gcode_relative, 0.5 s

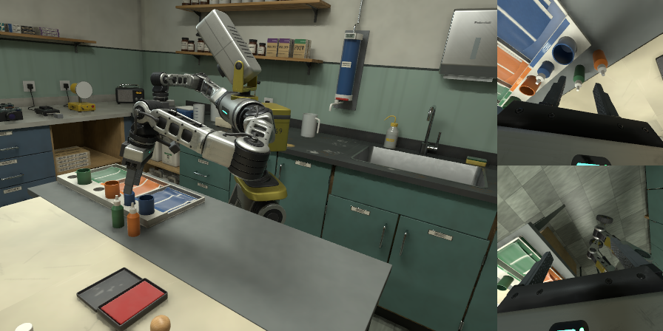R 330 -290 162, -4 8 -100, -91 -41 0, 109. L 432 302 127, 23 -7 -97, 28 96 0, 52. Base. Camera 380 1145 466, -30 -90 -31, -95 29 7

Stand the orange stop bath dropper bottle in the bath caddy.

T2 G91 G1 X1.8 Y38.4 Z-38.0
